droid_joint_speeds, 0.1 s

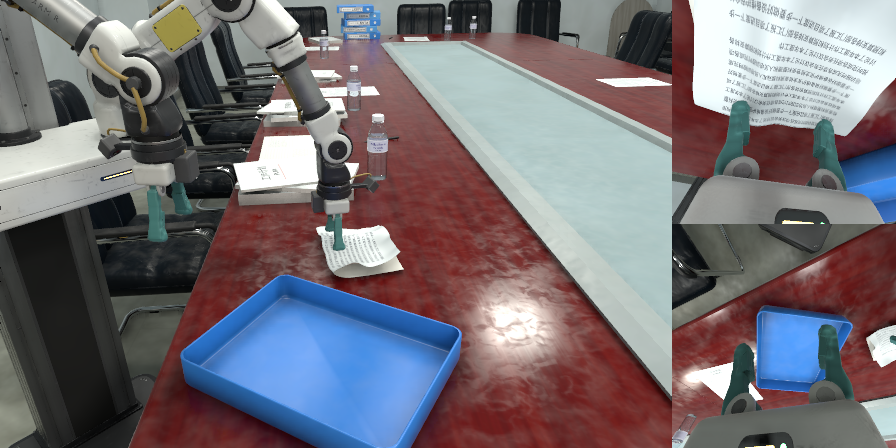R joints -21 26 15 105 -9 50 4, 399 49 230, 0 -1 -100, -59 81 0, 72. L joints 28 51 -12 107 24 24 -3, 358 418 49, 0 0 -100, 82 -58 0, 72. Torso joints 681. Camera 1015 -258 535, -62 65 -44, 72 69 -2

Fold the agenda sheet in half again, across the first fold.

[0.01, -0.01, 0.00, 0.01, 0.00, -0.01, -0.01, 0.00, 0.06, 0.25, 0.07, -0.15, 0.04, -0.12, -0.03, 0.00, 0.000]
